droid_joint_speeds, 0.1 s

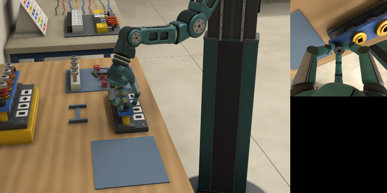R joints 43 30 67 5 -66 170, 448 -335 946, -13 8 -99, -83 54 15, 25, tips 0 -20 152, 19 11 153, -18 11 152. Torso joints 832. Base. Camera 1895 70 1627, -89 -20 -40, -22 98 -1

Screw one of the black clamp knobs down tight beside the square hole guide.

[0.00, 0.00, 0.00, 0.00, 0.00, 0.00, 0.93, 0.000, -0.034, 0.022, 0.046, 0.030, 0.036, -0.050, 0.020, 0.031, 0.000, 0.000, 0.000, 0.00]
